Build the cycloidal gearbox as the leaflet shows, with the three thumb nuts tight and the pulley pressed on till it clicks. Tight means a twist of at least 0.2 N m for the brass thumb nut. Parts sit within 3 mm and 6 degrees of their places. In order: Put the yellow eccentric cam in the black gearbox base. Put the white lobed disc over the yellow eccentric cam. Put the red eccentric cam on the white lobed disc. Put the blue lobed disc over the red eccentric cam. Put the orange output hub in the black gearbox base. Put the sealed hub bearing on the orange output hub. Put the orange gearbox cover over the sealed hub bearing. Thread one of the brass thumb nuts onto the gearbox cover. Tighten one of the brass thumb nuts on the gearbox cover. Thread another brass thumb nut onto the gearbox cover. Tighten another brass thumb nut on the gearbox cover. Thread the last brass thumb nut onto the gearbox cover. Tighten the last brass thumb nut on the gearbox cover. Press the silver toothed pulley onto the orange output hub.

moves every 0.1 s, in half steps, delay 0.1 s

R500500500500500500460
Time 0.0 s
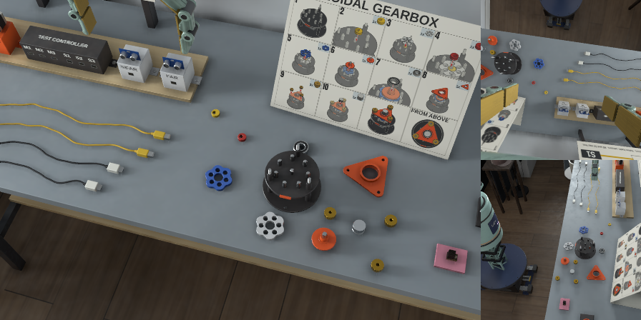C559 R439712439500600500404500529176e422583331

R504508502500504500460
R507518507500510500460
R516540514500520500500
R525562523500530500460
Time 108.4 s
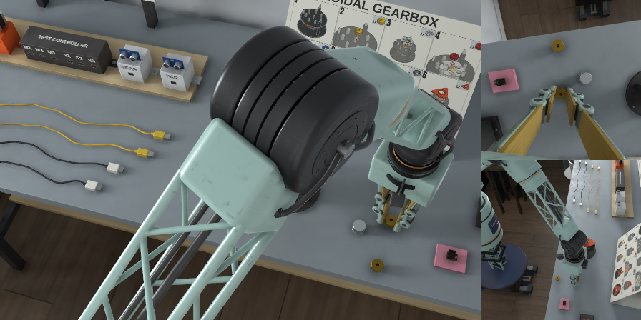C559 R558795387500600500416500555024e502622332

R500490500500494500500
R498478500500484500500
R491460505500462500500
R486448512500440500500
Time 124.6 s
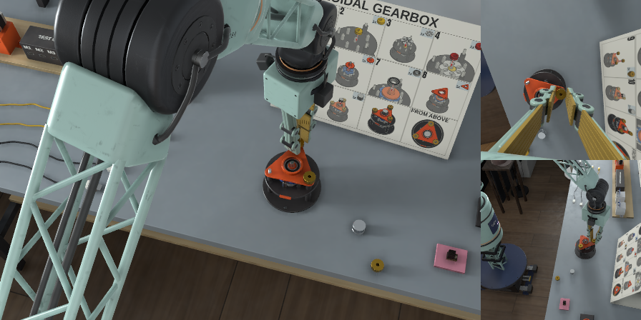C559 R511773422500600500569500573024e468609346

R500500500500584500500
R500500500500582500500
R500500500500582500500
R500500500500582500500
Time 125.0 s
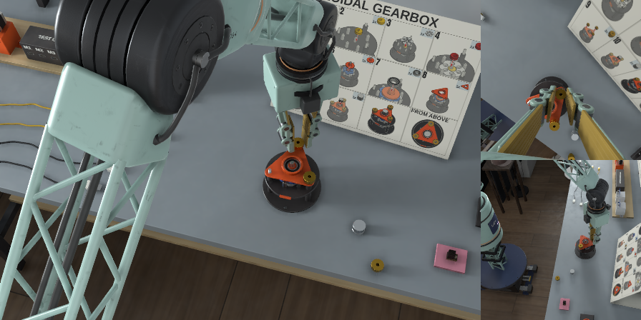C559 R511773422500600500598500520024e468609346

R500500500500572500500
R500500500500556500500
R500500500500534500510
R500500500500514500508
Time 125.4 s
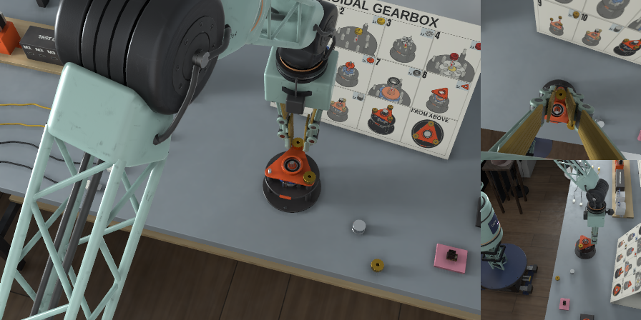C559 R511773422500600500596500472024e468609346

hold
hold
R500500500500482500500
R500500500500450500500
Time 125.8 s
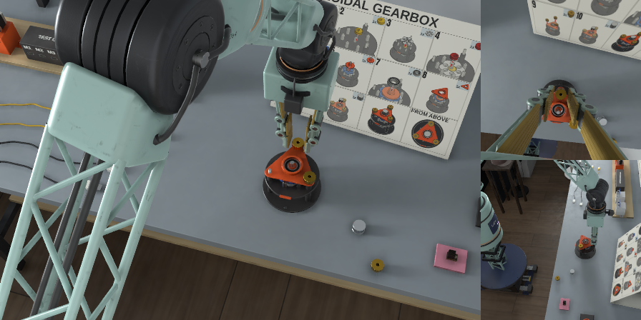C559 R511773422500600500596500470032e468609346

R500500500500424500500
R500500500500416500500
R500500500500416500500
R500500500500418500500
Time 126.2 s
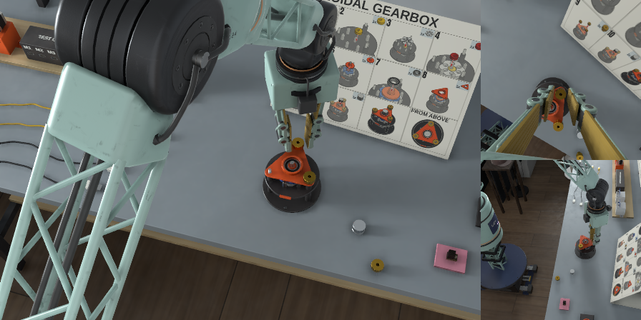C559 R511773422500600500597500524032e468609346

R500500500500418500500
R500500500500418500500
R500500500500418500500
R500500500500418500500
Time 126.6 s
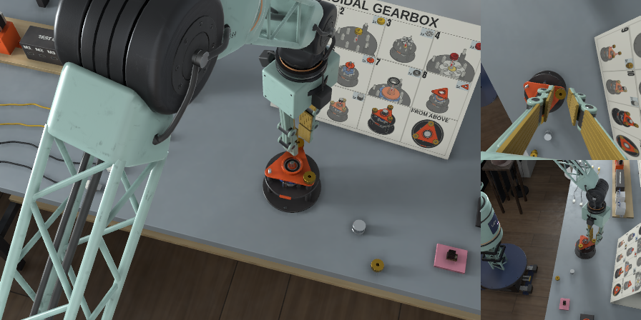C559 R511773422500600500566500575032e468609346

R500500500500418500500
R500500500500418500500
R500500500500418500500
R500500500500418500500
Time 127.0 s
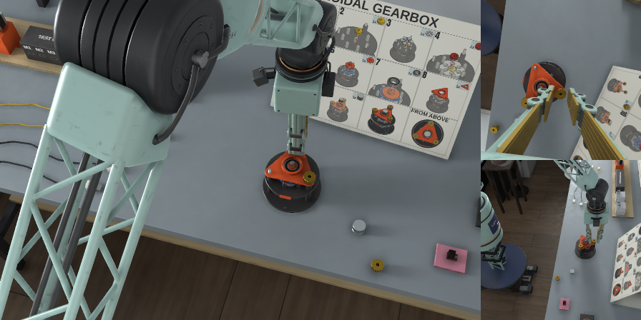C559 R511773422500600500511500599032e468609346

R500500500500418500500
R500500500500418500500
R500500500500418500500
R500500500500418500500
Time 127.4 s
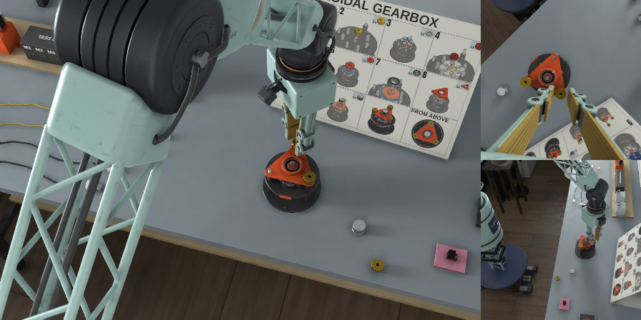C559 R511773422500600500452500588032e468609346

R500500500500416500500
R500500500500416500500
R500500500500418500500
R500502500500418500500
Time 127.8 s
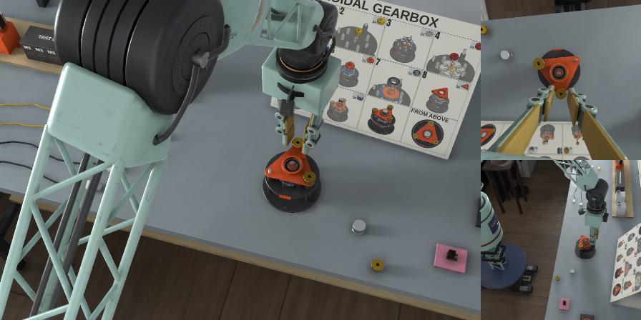C559 R511773422500600500410500544032e468609346

R500502500500418500500
R500500500500418500500
R500498500500418500500
R500500500500418498500
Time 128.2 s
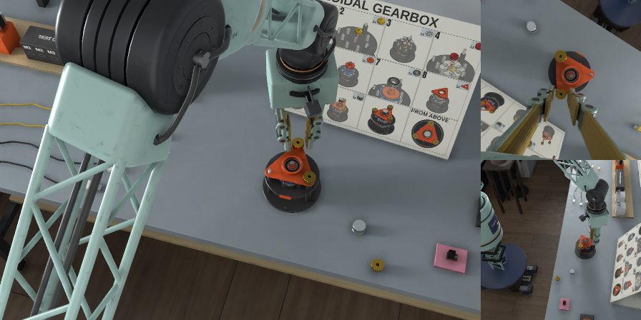C559 R511773422500600500401500484032e468609346

R500500500500418498500
R500500500500418500500
R500500500500418500500
R500502500500418500500
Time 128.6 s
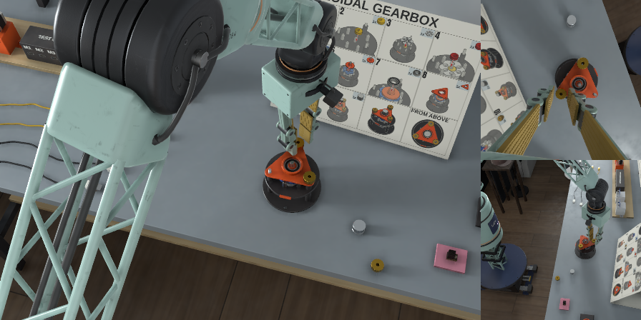C559 R512773422500600500428500431032e468609346

R498500500500418500500
R500500500500418500500
R500500500500418500500
R500500500500418500500
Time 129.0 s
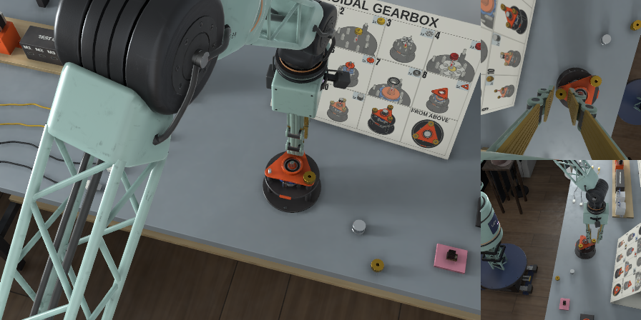C559 R511773422500600500481500402032e468609346

R500500500500416500500
R500500500500418500500
R500500500500418500500
R500500500500420500500
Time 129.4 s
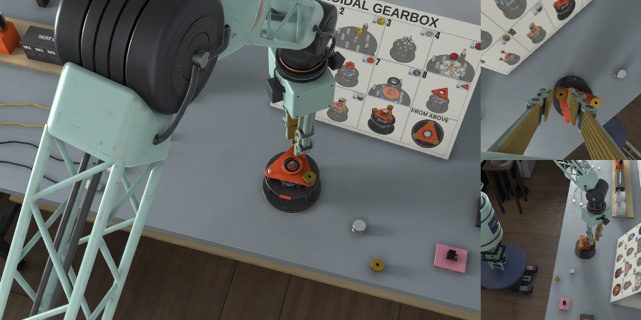C559 R511773422500600500541500409032e468609346

R500500500500436500500
R500500500500456500480
R500500500500476500500
hold
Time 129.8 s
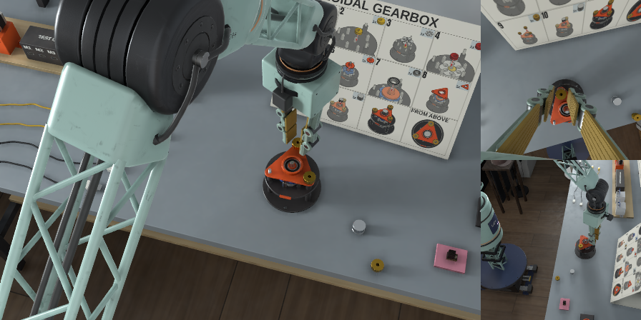C559 R511773422500600500575500434031e468609346

hold
hold
hold
hold
R500500500500534500500
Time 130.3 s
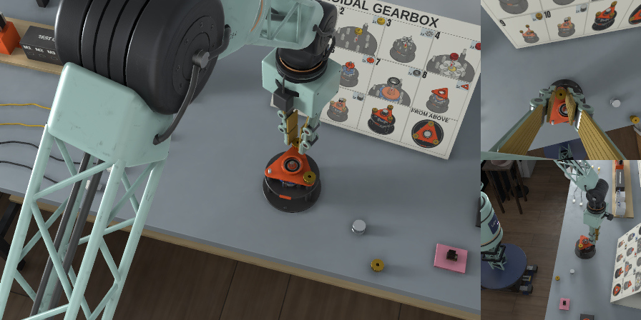C559 R511773422500600500576500435024e468609346

R500500500500568500500
R500500500500582500500
R500500500500582500500
R500500500500582500500
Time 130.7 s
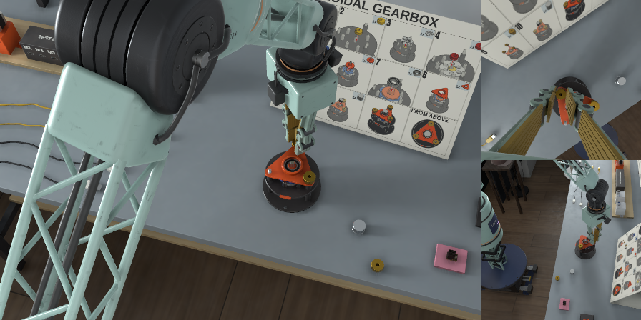C559 R511773422500600500538500407024e468609346

R500500500500584500500
R500500500500582500500
R500500500500582500500
R500500500500582500500
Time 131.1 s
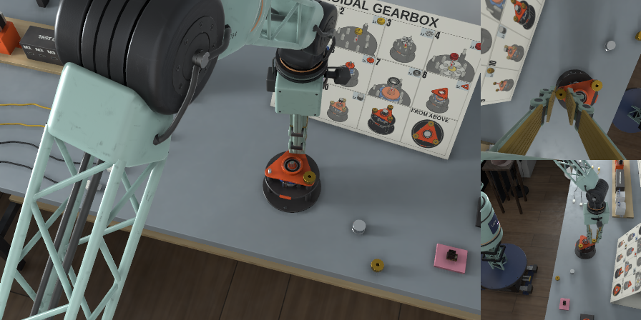C559 R511773422500600500478500403024e468609346

R500500500500582500500
R500500500500582500500
R500500502500584500500
R500500502500584500500
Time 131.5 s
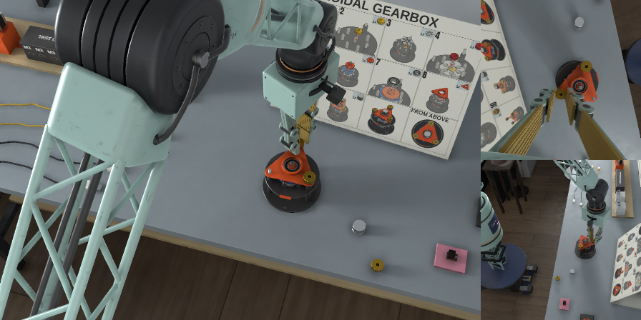C559 R511773422500600500426500433024e468609346

R500500500500582500500
R500500500500582500500
R500500500500582500500
R500500502500582500500
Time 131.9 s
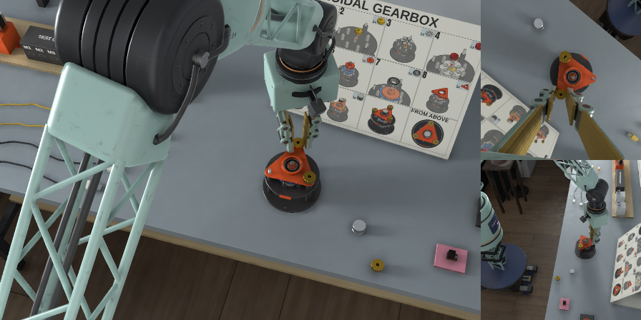C559 R511773422500600500401500488024e468609346

R500500502500582500500
R500500500500584500500
R500500500500582500500
R500500500500582500500
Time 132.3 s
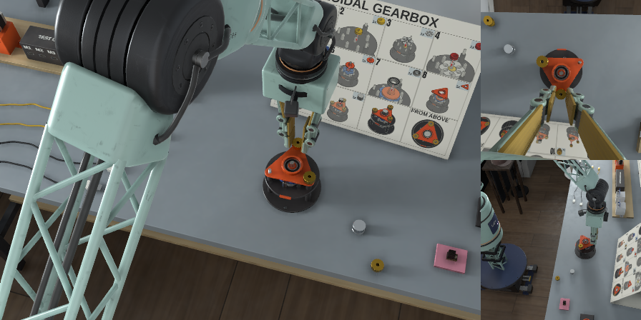C559 R511773422500600500412500548024e468609346

R500500500500582500500
R500500500500582500500
R500500500500584500500
R500500500500584500500
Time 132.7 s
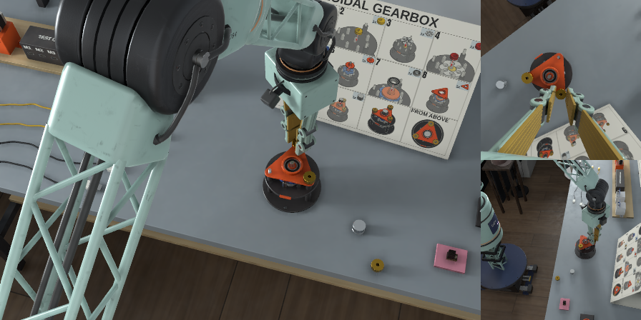C559 R511773422500600500455500589024e468609346

R500500500500582500500
R500500500500582500500
R500500500500582500500
R500500500500582500500
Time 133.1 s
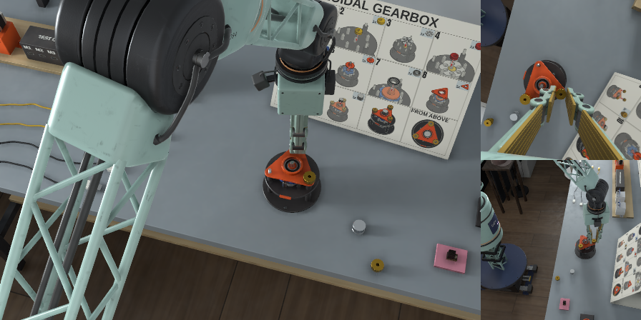C559 R511773422500600500515500599024e468609346

R500500500500582500500
R500500500500584500500
R500500500500582500500
R500500500500582500500
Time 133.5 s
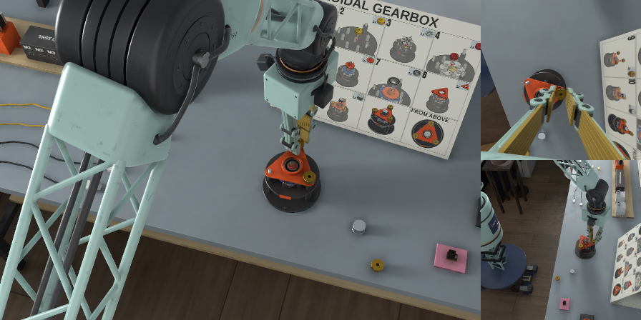C559 R511773422500600500569500572024e468609346

R500500500500582500500
R500500500500582500500
R500500500500584500500
R500500500500584500500
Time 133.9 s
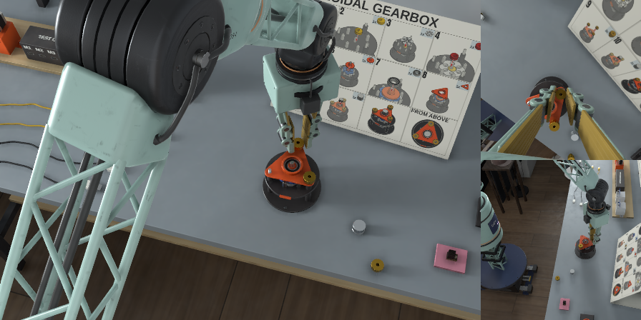C559 R511773422500600500598500520024e468609346

R500500500500572500500
R500500500500554500500
R500500500500534500510
R500500500500514500507
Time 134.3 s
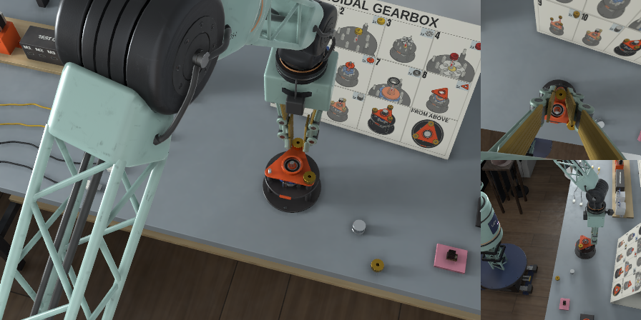C559 R511773422500600500596500473024e468609346

hold
R500500500500500500500
hold
hold
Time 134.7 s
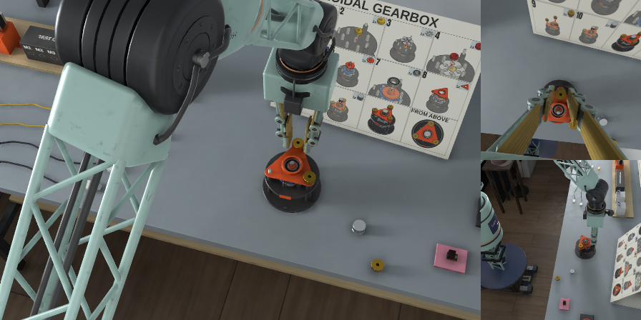C559 R511773422500600500595500469031e468609346

R500500500500480500500
R500500500500448500500
R500500500500426500500
R500500500500418500500
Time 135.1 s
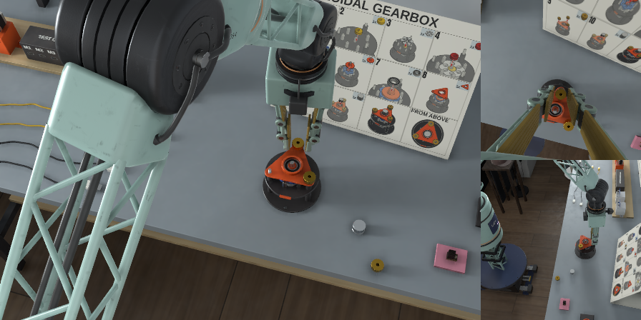C559 R511773422500600500600500493031e468609346

R500500500500418500500
R500500500500418500500
R500500500500416500500
R500500500500416500500
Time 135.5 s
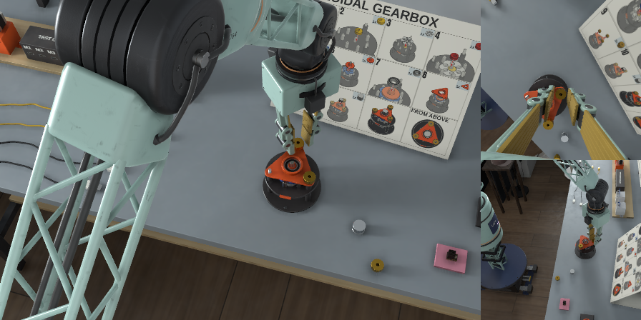C559 R511773422500600500586500552031e468609346

R500500500500418500500
R500500500500418500500
R500500500500418500500
R500500500500418500500
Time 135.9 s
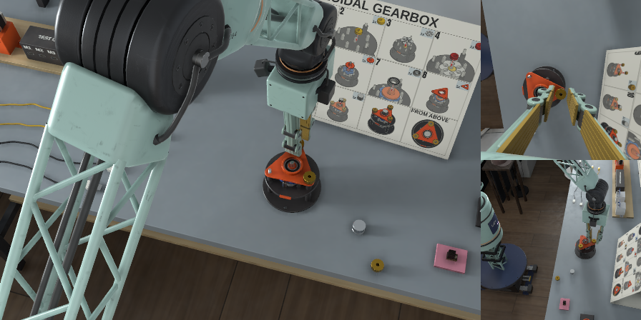C559 R511773422500600500540500592031e468609346

R500500500500418500500
R500500500500418500500
R500500500500418500500
R500500500500418500500
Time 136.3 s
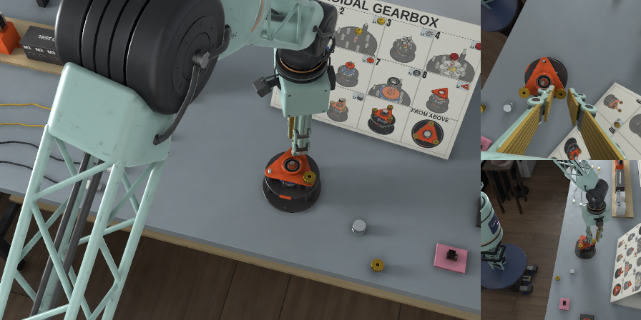C559 R511773422500600500480500598031e468609346

R500500500500418500500
R500500500500418500500
R500500500500418500500
R500500500500418500500
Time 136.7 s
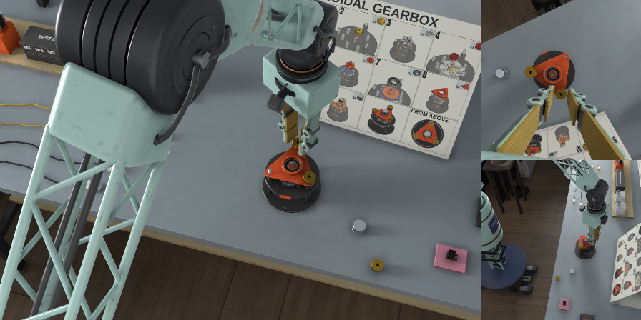C559 R511773422500600500428500569031e468609346

R500502500500418500500
R500502500500418500500
R500500500500418500500
R500498500500418498500
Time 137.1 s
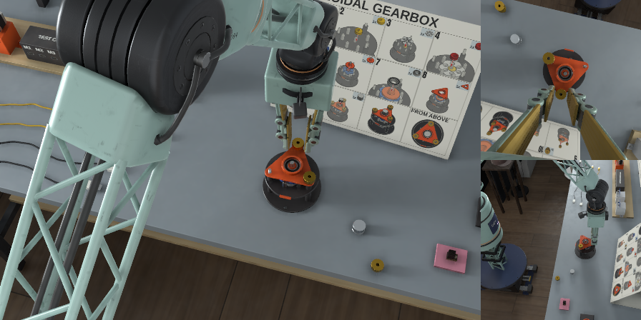C559 R511774422500600500401500515031e468609346

R500500500500416498500
R500500500500416500500
R500500500500418500500
R500500500500418500500
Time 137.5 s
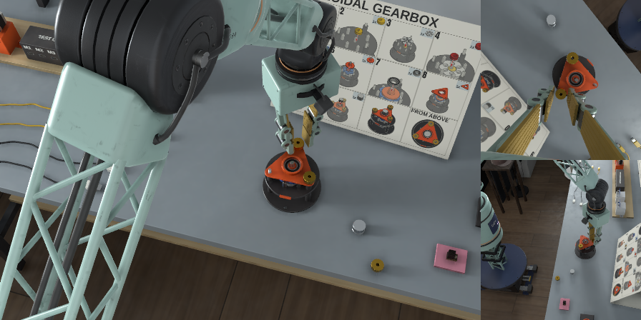C559 R512773422500600500411500455031e468609346

R500500500500418500500
R500500500500418500500
R500500500500418500500
R500500500500418500500
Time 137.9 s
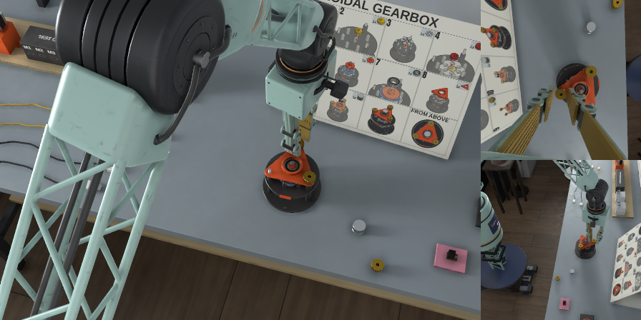C559 R511773422500600500452500412031e468609346

R500500500500418500500
R500500500500418500500
R500500500500418500500
R500500500500418500500
